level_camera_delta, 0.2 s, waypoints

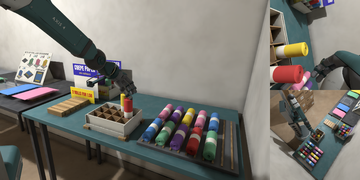R -16 262 713, 56 83 -3, 17 -8 98, 44, tips 15 17 125, 22 76 125, 4 77 125. Base. Camera 432, 0 32 95, 100 0 0

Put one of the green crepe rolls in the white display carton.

R518501487507514508500t500500500i500499500m500499500 B500500500
